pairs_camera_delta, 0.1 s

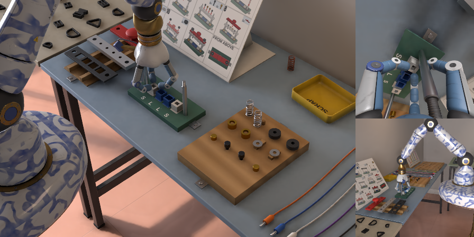R -62 -86 1519, 5 74 67, 75 -47 47, 22, tips 0 -20 132, 16 9 132, -17 9 132. Base. Camera 988, -5 -74 -67

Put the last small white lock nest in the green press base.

position x=+0 y=+0 z=+0 rotation rx=-0.1 ry=+0.0 rz=+0.1 grip=-2 | base forward=+0 left=+0 turn_left=+0.0
